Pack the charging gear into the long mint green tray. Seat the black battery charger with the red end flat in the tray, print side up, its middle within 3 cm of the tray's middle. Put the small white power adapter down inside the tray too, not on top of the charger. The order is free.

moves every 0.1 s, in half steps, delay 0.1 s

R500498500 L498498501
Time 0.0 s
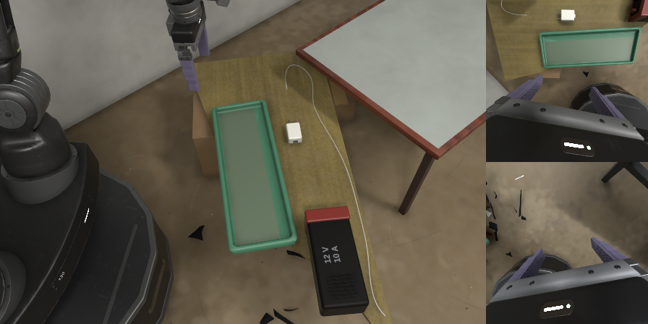C556 R450684255500600500484500401110e378571265 L461665435500600500485500401110e383567422

R500504500 L498504501
R498518501e500518500 L500518500e500518500
R497534499e498536501 L500534500e500536500
R497546499e500544500 L498544501e500544500
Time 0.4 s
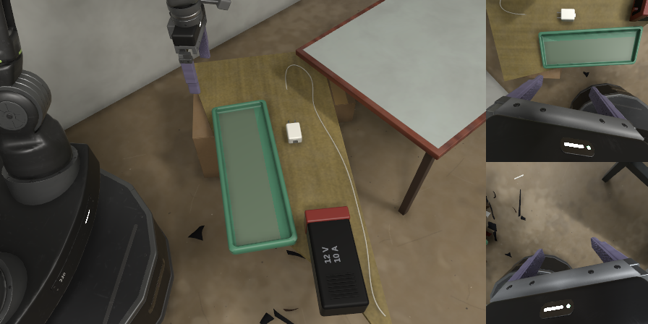C556 R449687255500600500484500401110e379572265 L461668435500600500485500401110e383568422

R500548500e504542499 L498548501e503542501
R500544500e502542499 L499546498e503540501
R500538500e500540500 L499538498e500540500
R498536501e498540501 L498536501e497540499
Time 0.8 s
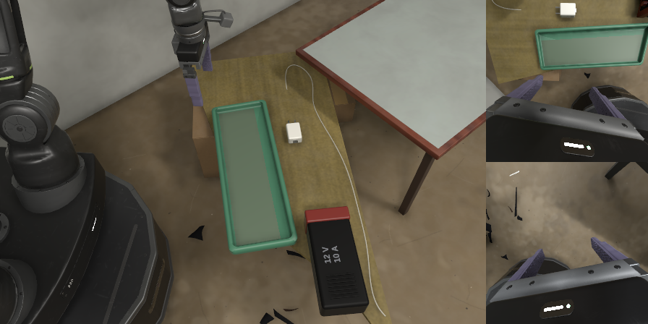C556 R450697255500600500484500401110e379582265 L461678434500600500484500401110e383578422

R498530501e494538502 L498530501e496540500
R500514500e492526501 L500514500e496528500
R500502500
hold
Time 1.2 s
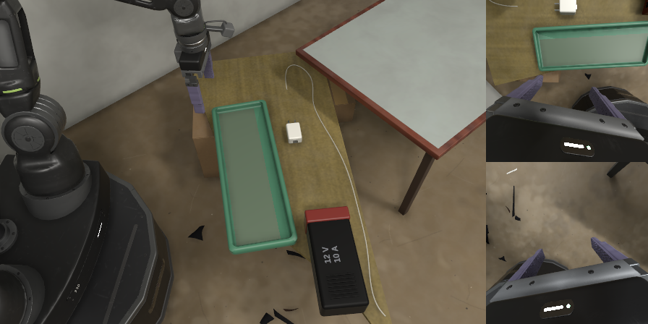C556 R450702255500600500484500401110e378590265 L461683435500600500485500401110e383586422

hold
hold
L520516501500516500460
L542532503500530500460
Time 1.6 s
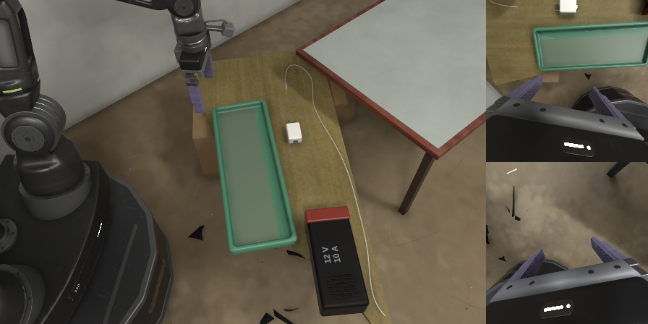C556 R449702255500600500484500401110e378590265 L461684435500600500483500401110e383586422

L551536503500534500460
L551534503499536498500
L551534503501536497461
L551534503501536497500
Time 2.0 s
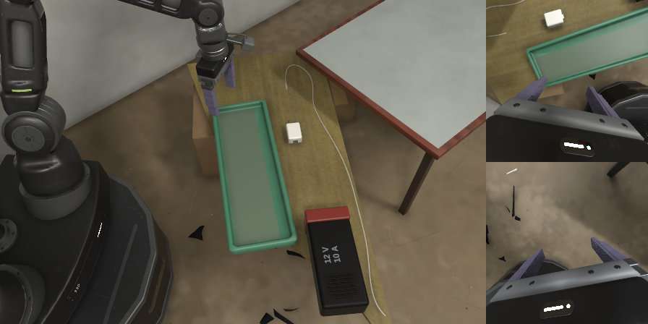C556 R450702255500600500484500401110e378590265 L473692435499600500457499410089e395589424

L551536503499536498500
L550536502500534500500
L550534502502534499500
L551534503501536497500
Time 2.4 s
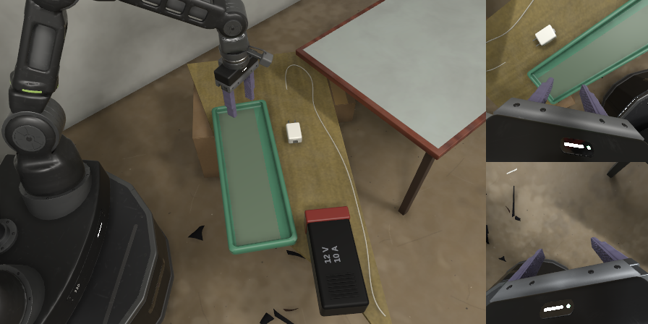C556 R449702255500600500484500401110e378590265 L484700436499600500435499424063e408595425

L551534503499536498500
L551534503499534498500
L550534502501534497500
L551534503501536497500
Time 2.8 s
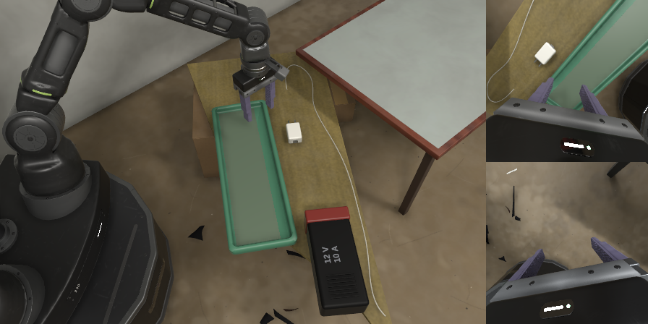C556 R450702255500600500484500401110e378590265 L495708437499600500417499445063e419602426

L551534503501536497500
L551534503499534498500
L551534503499534498500
L551534503502536499500
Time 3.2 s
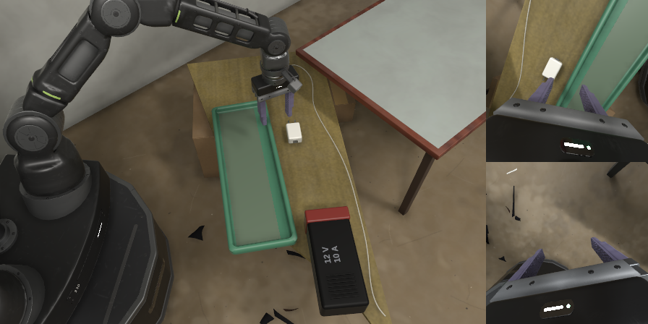C556 R450702255500600500484500401110e378590265 L507716438500600499405499469063e429613427

L551534503501536497500
L546532501501532497500
L529518502501520497500
hold
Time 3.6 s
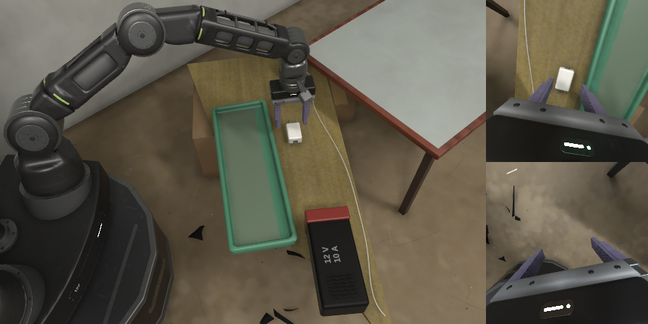C556 R450702255500600500484500401110e378590265 L517723438500600500400500494063e437626426

hold
L500498500
L500502500
L502522499
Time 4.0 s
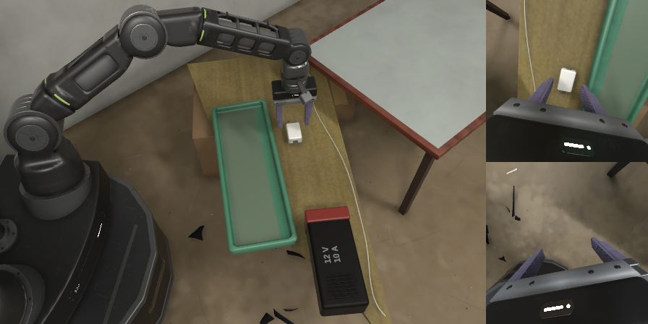C556 R449702255500600500484500401110e378590265 L517723438500600500400500495063e438627426

L504542499500498500500
L502550499
L501546502500500500500
L500528500
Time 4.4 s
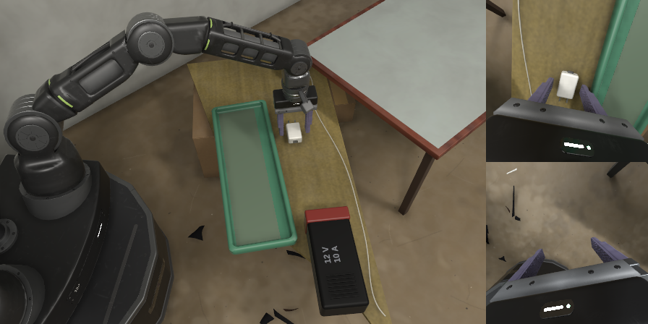C556 R450702255500600500484500401110e378590265 L518732438500600500400500494063e440632426

hold
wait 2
L498498501
hold
L500498500500500500472
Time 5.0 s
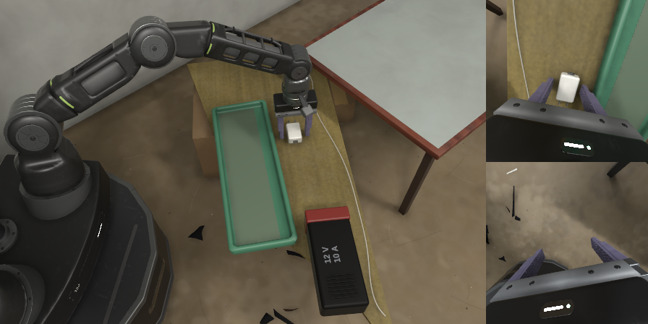C556 R450702255500600500484500401110e378590265 L518735438500600500400500494063e441634426

hold
hold
hold
hold
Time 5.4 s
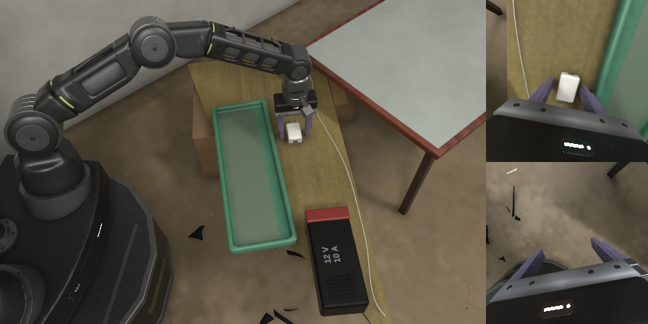C556 R450702255500600500484500401110e378590265 L518735438500600500400500494061e441634426

hold
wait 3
L498498501500500500494
hold
hold
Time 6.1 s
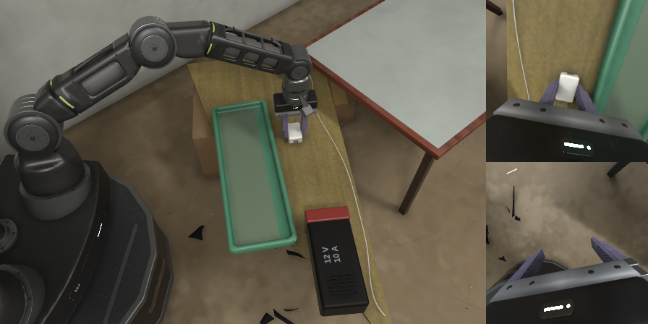C556 R450702255500600500484500401110e378590265 L518735438500600500400500494039e441634426

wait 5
L500496500
hold
hold
hold
L497466499
L496438500
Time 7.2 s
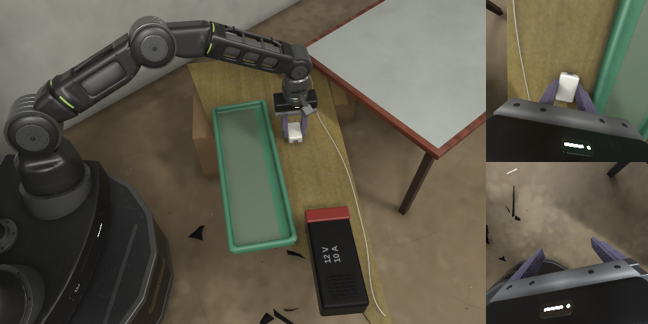C556 R450702255500600500484500401110e378590265 L518735438500600500400500494039e441634426

L486432503
L473444508500498500500
L454462514500496500500
L433480520500496500500
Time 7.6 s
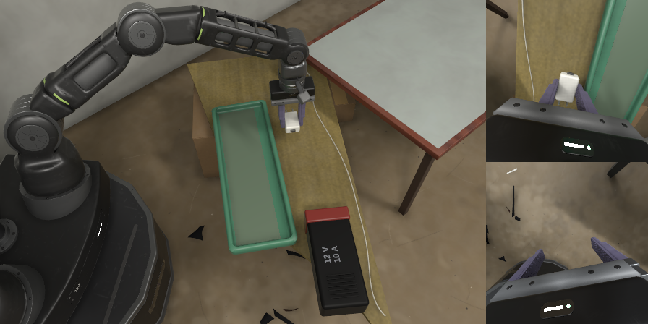C556 R449702255500600500484500401110e378590265 L515722439500600500400501494039e436624427

L415494525498494501500
L410500527498494501500
L410506527499496503500
L415510523501496502500
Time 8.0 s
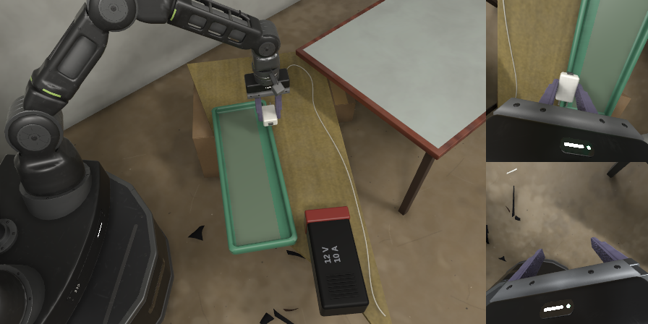C556 R449702255500600500484500401110e378590265 L498720444501600500401501490039e424611431

L425516521
L436518519500498500500
L461512511
hold
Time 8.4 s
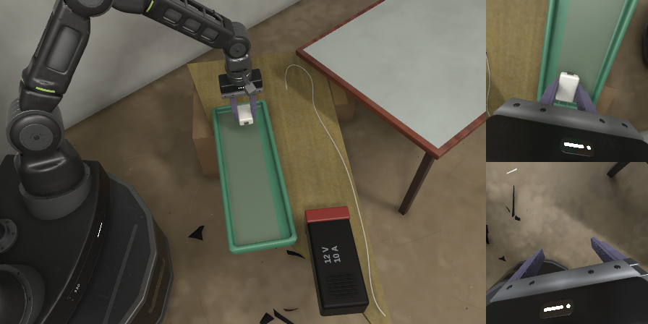C556 R449702255500600500484500401110e378590265 L482724449501600500401501488039e415605433

hold
L500498500
L500502500
L500516500
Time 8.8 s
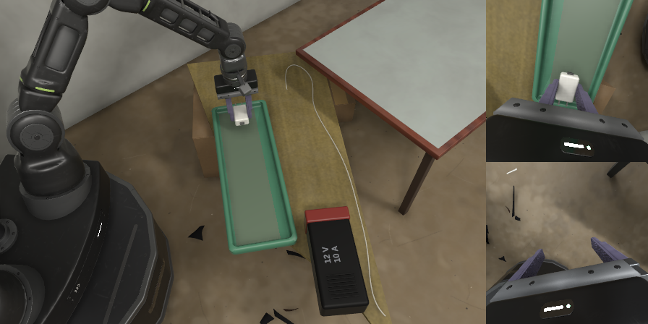C556 R450702255500600500484500401110e378590265 L480724449500600500401500488039e415604433

L499528503
L499528503
L501518502
L500512500
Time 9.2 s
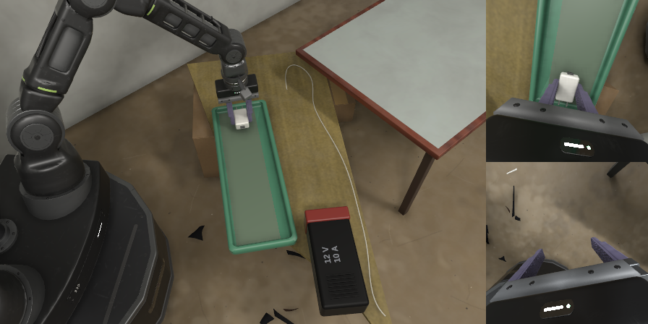C556 R450702255500600500484500401110e378590265 L480729450500600500401500488039e417607434

L500510500
hold
L498500501498500501500
hold
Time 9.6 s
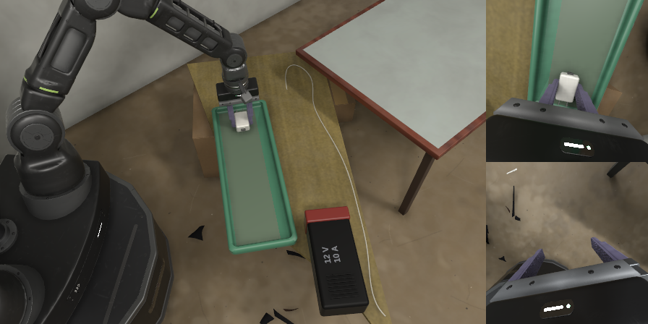C556 R449702255500600500484500401110e378590265 L480732450500600500401500488039e418608435

hold
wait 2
L499498498500500500514
L499498498500500500510
hold
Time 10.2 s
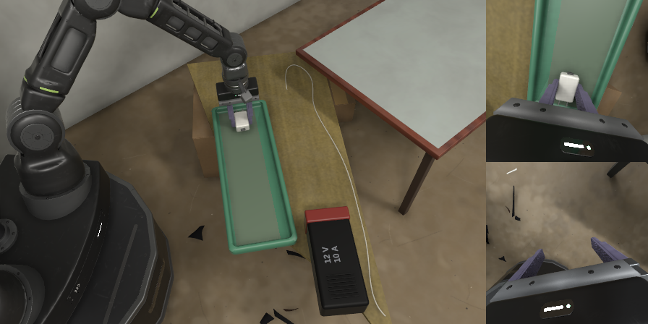C556 R450702255500600500484500401110e378590265 L480732450500600500401500488039e418608435

hold
hold
hold
hold
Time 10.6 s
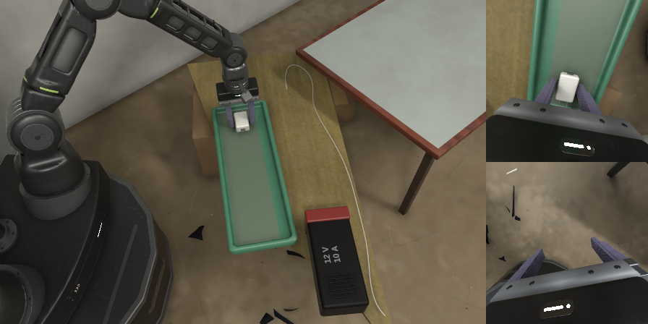C556 R449702255500600500484500401110e378590265 L480732450500600499401500488049e418608435

hold
L502458495499500498540
L509420484497500499540
L519420460496500500540
L526446440493502498540
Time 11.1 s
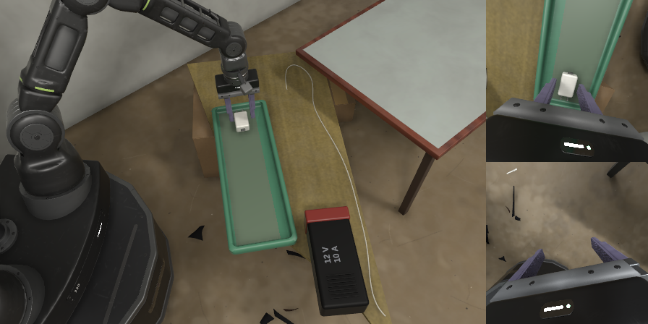C556 R449702255500600500484500401110e378590265 L481721447501600498401501488055e415604433

L537466421490502497540
L545476407488502498540
L548482399487504499532
L547486397487502499500
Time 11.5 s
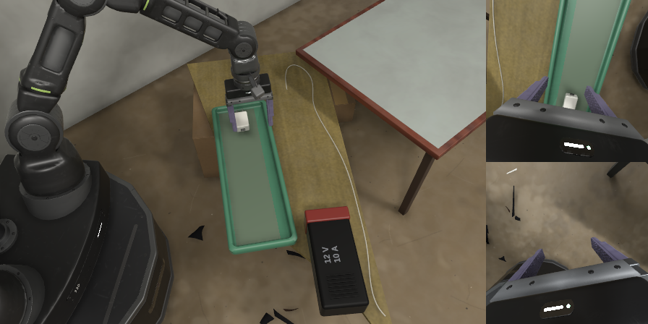C556 R450702255500600500484500401110e378590265 L490714429502600491401501489091e416602430

L547486397486502497500
L547484397486504497500
L547484397486504497500
L547486397486502497500
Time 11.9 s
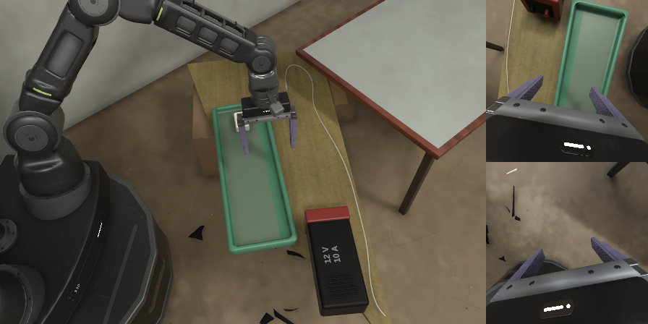C556 R450702255500600500484500401110e378590265 L501711406503598481400501492109e423606426

L547486397488502496500
L548484399488502496500
L548486399488502496500
L546490400488502496500
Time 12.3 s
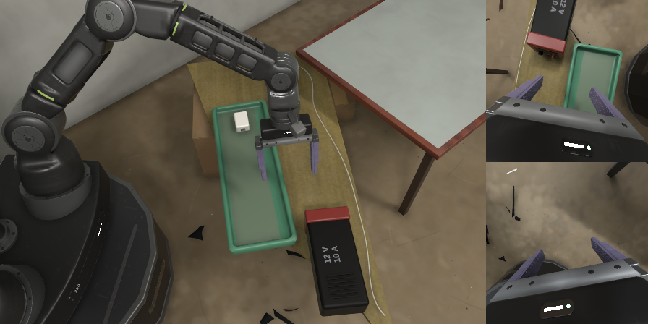C556 R449702255500600500484500401110e378590265 L512708384504596472400502493109e431611420

L546494400492502497500
L548498399495502498500
L548504399497500497500
L549506401
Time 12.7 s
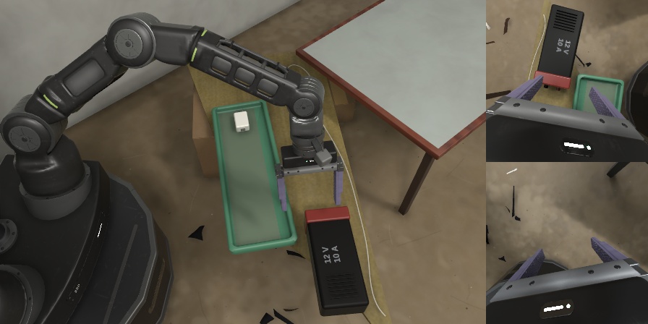C556 R449702255500600500484500401110e378590265 L522708362504594467400503495109e440619409

L549506401
L546508409
L527506444
L508500482
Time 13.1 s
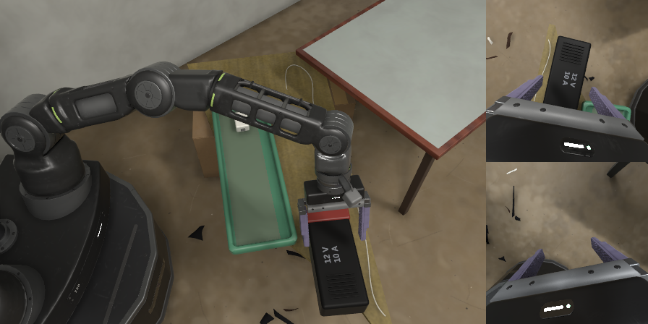C556 R450702255500600500484500401110e378590265 L532710341505594466400503494109e448635391

hold
hold
L500518496
L501538491
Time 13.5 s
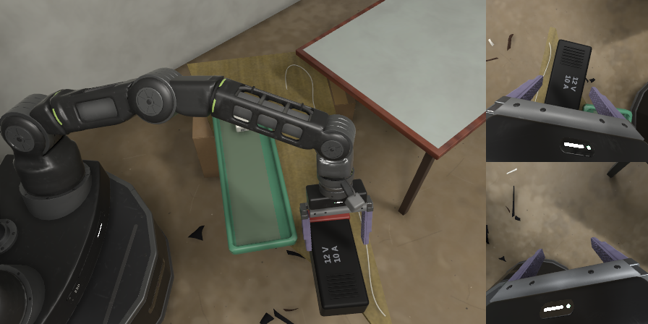C556 R449702255500600500484500401110e378590265 L533710340506594466400504494109e449637389

L501548491498502501500
L502544493
L501544491
L501542491
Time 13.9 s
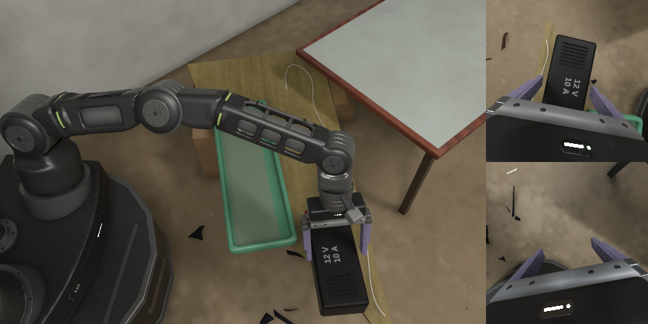C556 R450702255500600500484500401110e378590265 L533720338505594466400503495109e450643387

L502544493
L500542494
L500524496
hold
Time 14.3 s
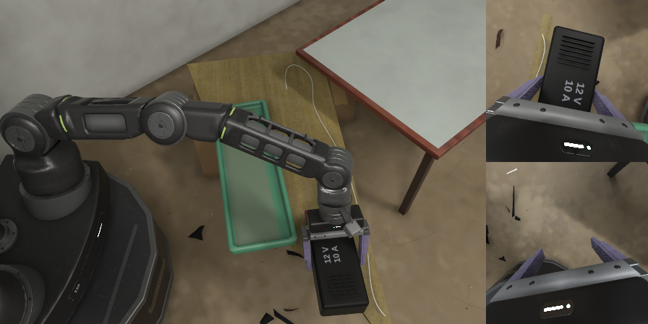C556 R450702255500600500484500401110e378590265 L533730336505594466400503495109e451649385

hold
hold
L498498501500500500476
hold
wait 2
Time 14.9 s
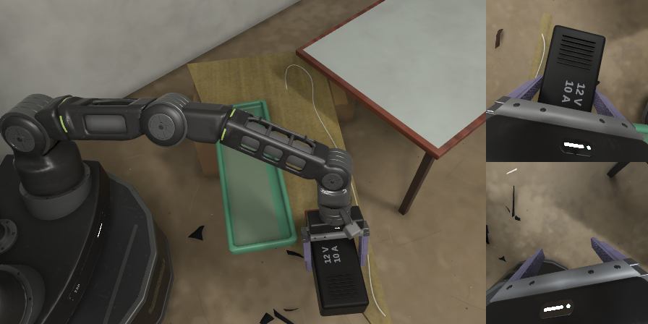C556 R449702255500600500484500401110e378590265 L533730336505594466400503495109e451650385

hold
hold
hold
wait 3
L501464502
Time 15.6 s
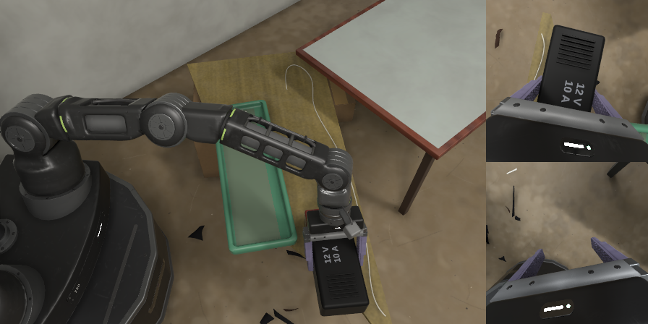C556 R449702255500600500484500401110e378590265 L533730336505594466400503495101e451650385

L499432503
L493416509
L483420522499498498500
L472444543
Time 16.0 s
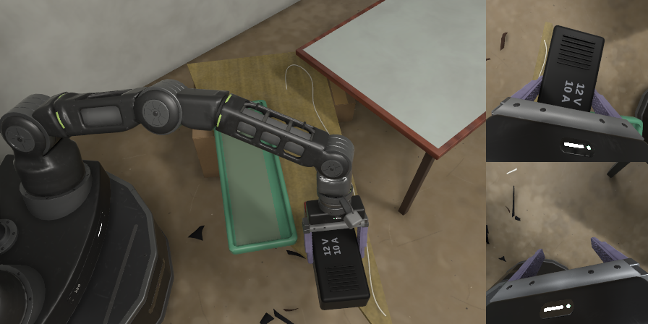C556 R450702255500600500484500401110e378590265 L532718338505594466400503495100e450642387

L460468561498498501500
L448488575499498503500
L446492580501498502500
L444492582501498502500
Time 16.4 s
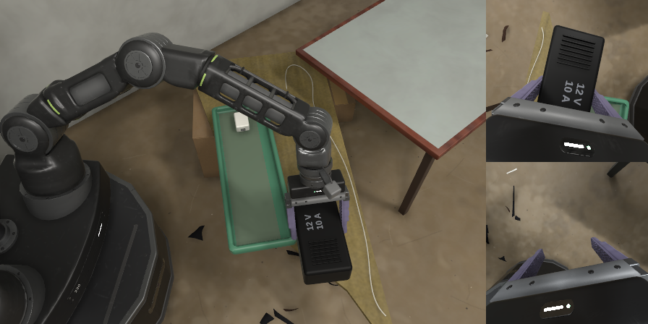C556 R450702255500600500484500401110e378590265 L522714351506594465400503493100e444625401

L443492583
L442494581501498502500
L444496580501496502500
L444496582
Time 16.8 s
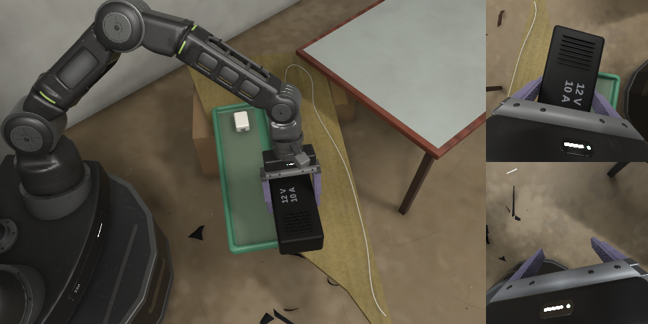C556 R449702255500600500484500401110e378590265 L510714369506594466400503491100e435614415

L444496582499498503500
L444496580
L444496580501498502500
L446498580
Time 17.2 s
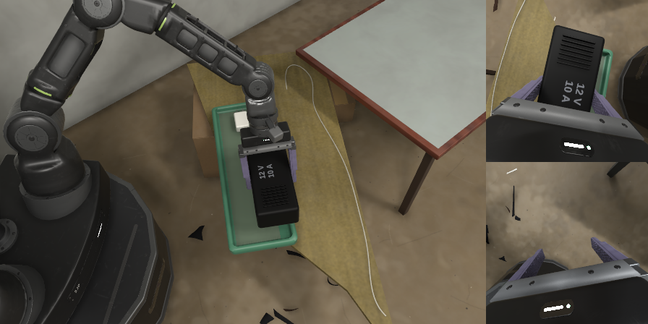C556 R450702255500600500484500401110e378590265 L498715387506594465401502489100e425607425

L449504576501498502500
L452512569501498502500
L460514557
L477506535
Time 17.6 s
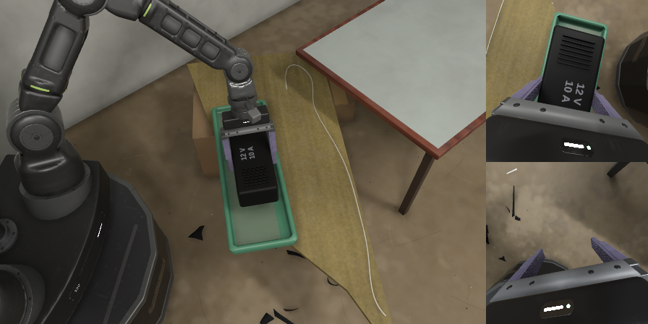C556 R450702255500600500484500401110e378590265 L487718403505594465401501488100e416604431

L492496512
hold
hold
L500510500498500501500
